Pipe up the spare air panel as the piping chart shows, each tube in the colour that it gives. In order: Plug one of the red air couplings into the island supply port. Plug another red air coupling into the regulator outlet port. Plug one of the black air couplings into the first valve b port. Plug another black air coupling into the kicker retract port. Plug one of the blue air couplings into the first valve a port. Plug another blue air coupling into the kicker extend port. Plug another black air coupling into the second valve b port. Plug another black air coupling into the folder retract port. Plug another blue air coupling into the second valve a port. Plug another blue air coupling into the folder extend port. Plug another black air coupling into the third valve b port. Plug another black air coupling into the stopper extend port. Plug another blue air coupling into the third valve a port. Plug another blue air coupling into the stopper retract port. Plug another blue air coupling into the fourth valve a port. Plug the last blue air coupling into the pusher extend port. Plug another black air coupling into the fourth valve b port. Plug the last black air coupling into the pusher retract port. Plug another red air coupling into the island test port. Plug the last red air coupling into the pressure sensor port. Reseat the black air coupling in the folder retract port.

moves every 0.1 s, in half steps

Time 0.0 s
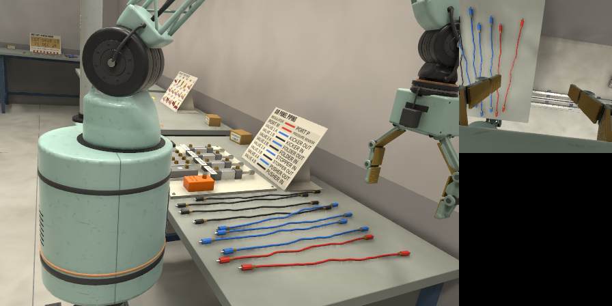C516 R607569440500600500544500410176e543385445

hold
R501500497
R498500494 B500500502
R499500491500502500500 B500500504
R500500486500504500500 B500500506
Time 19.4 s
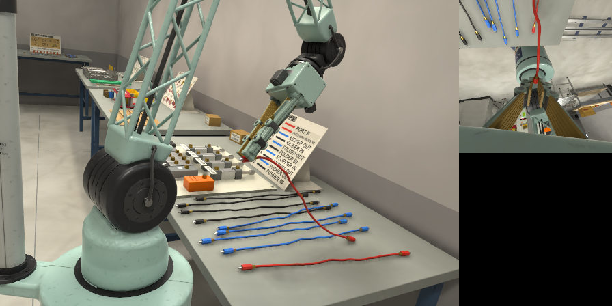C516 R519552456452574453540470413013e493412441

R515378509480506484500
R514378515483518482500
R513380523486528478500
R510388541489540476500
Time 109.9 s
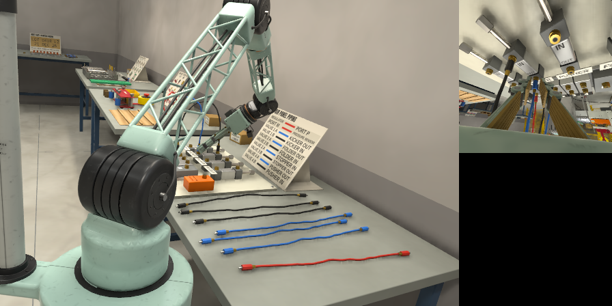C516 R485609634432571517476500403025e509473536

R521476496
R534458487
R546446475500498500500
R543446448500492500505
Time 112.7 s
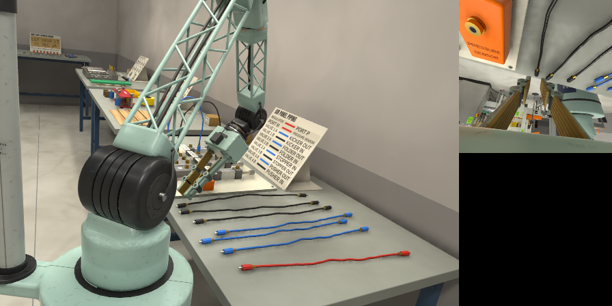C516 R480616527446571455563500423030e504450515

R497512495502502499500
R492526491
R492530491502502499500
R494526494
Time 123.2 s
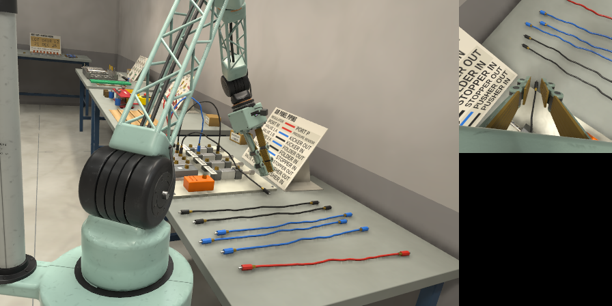C516 R548607575545587483439516422030e488444514

R508548497
R503528498502500499500
R500510500
hold
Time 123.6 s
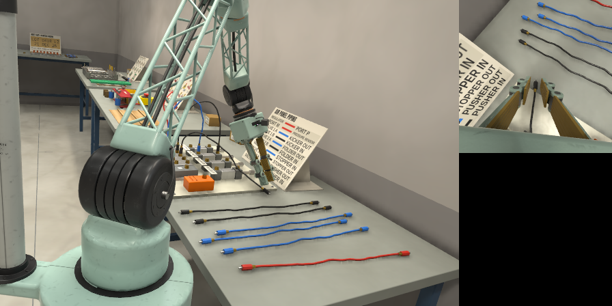C516 R549614575545588483438516423030e490448518

hold
hold
R500504500
R502508499
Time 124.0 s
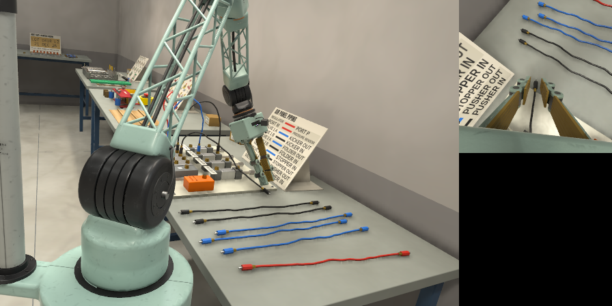C516 R549614575545588483439516423030e490448518

R502512499
R502512499501498502500
R500512500
R502510499
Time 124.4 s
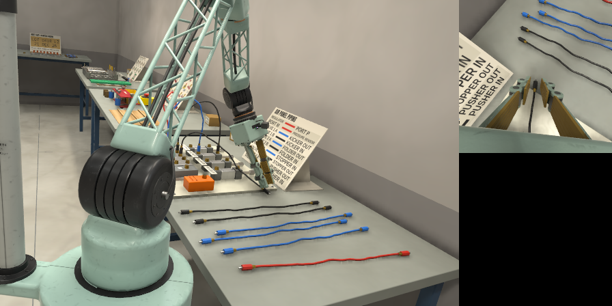C516 R549617574544588484439516422030e491449519

R503510501
R503510501
R502512499
R502512499
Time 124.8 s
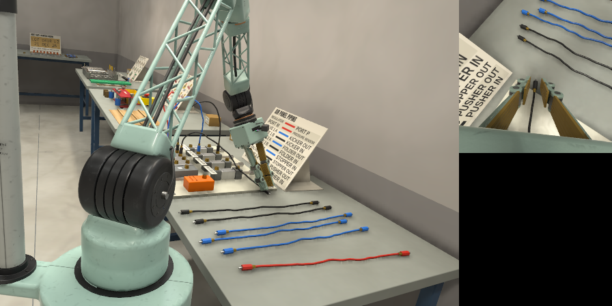C516 R550619574544588484439516422030e492450520

R502510499
R502510499
R502510499
R503508501
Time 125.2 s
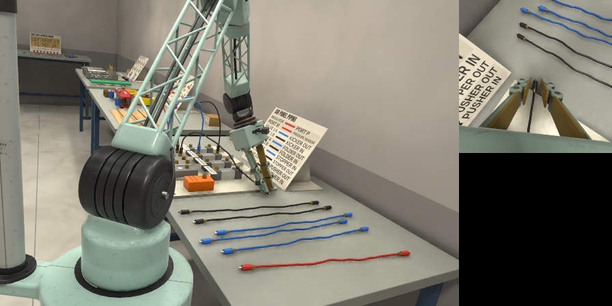C516 R550622574544588484439516422030e492452521

hold
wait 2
R500500500500500500470
hold
hold
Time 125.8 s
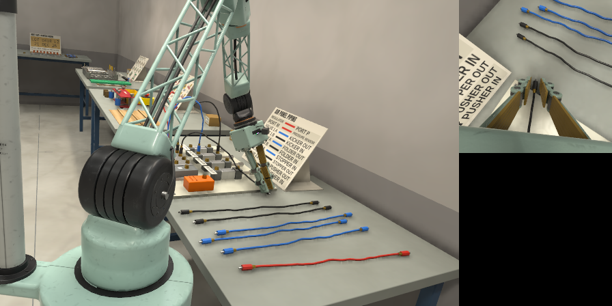C516 R550622574544588484439516422020e493452522

hold
hold
hold
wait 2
R494478502
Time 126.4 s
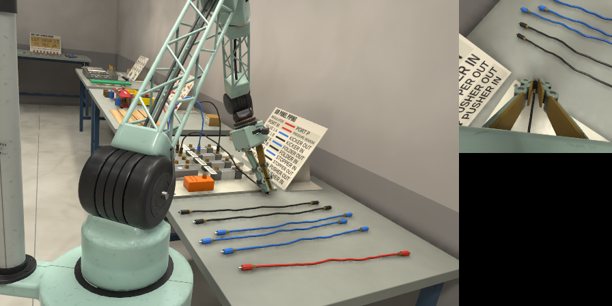C516 R550622574544588484439516422014e493452522

R491456504501500502500
R487434506501498509500
R488424508499496520500
R488418508499494532500
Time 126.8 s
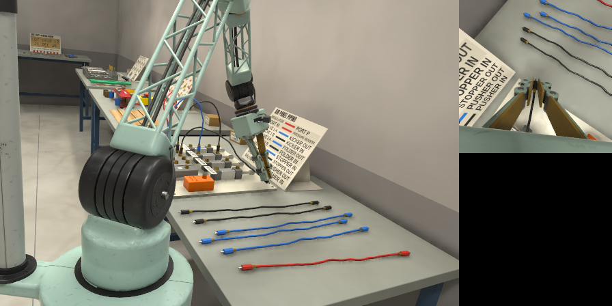C516 R548609575539591485440513421014e491444513

R491424508502492539500
R492432510504490543500
R491436515506488546500
R490444525511486550500
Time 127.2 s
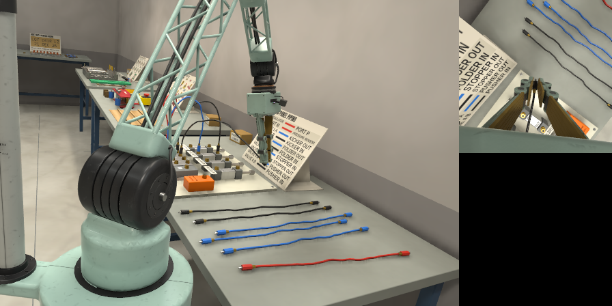C516 R545593578513599490445499417014e498437501

R487454535518484553500
R483476547522482555500
R477500556526482557500
R466514558528482561500
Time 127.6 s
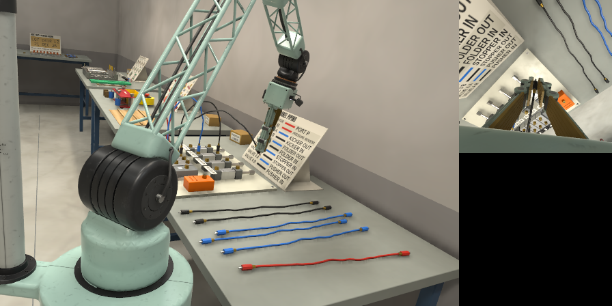C516 R542586585481598501457492410014e511441500

R456516553530482560500
R449524550531484558500
R449536543528486553500
R465550530522490541500
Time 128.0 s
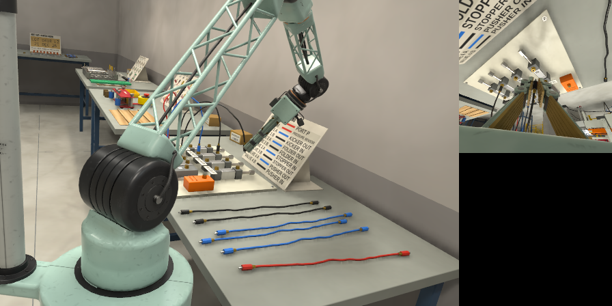C516 R531592598440579513474496403014e526455509

R483558514515496526500
R495552503
R498538501
R500520500
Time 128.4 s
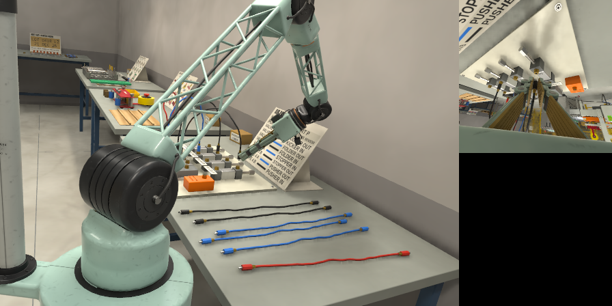C516 R528602600431570517476500403014e534465514

hold
hold
hold
R500502500
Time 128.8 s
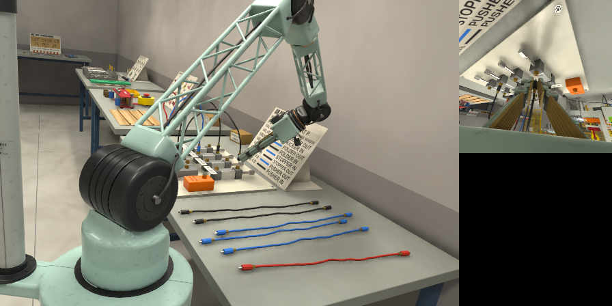C516 R528603600432571517476500403014e534465514

R498506501
R498510501501500502500
R500512500
R500510500
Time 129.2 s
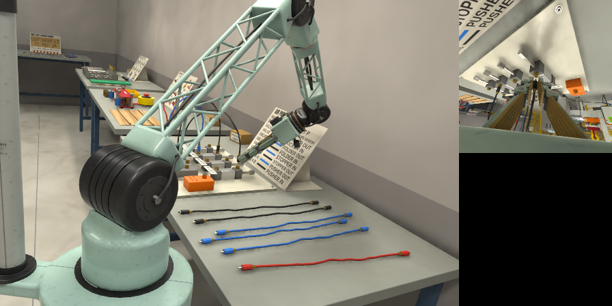C516 R528605600431570517476500403014e535466515

R500510500
R500510500
R500510500
R500512500
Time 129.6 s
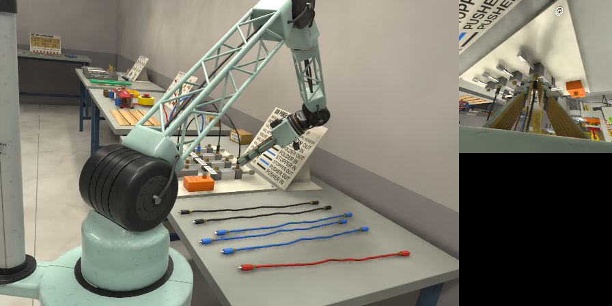C516 R528607600431570517476500403014e535467516

R500514500
R500516500
R500518500
R500520500
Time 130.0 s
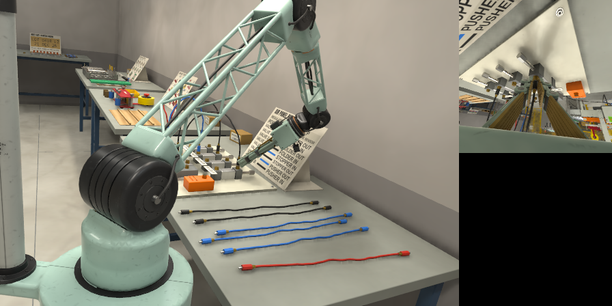C516 R528608600430569517476500403013e536469516

R498520501
hold
hold
R500506500
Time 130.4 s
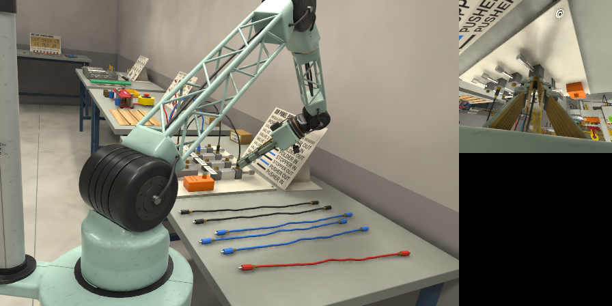C516 R528609600430569517476500403013e537469517

R500500500
R500498500
hold
hold
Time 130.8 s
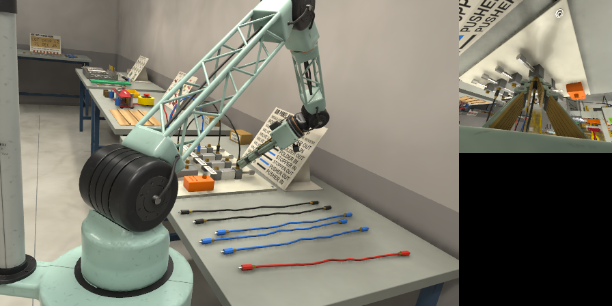C516 R528609600431571517476500403014e536468516

hold
R500500500500500500511
hold
hold
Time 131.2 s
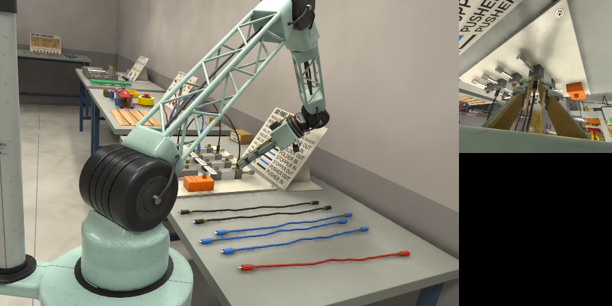C516 R528609600431570517476500403024e536468516

hold
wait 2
R506492498
R518478495
R533460488
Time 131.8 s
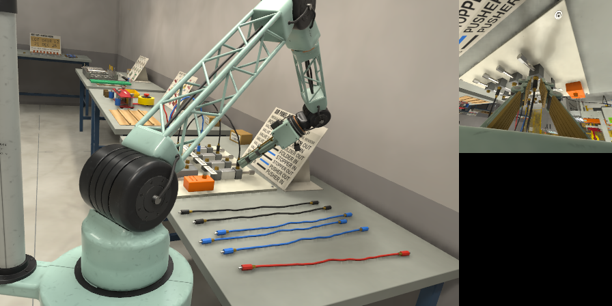C516 R530607599431571517476500403025e536467515

R543448479500498500500
R538446456500494500500
R523456423498488501500
R507470397497484502500
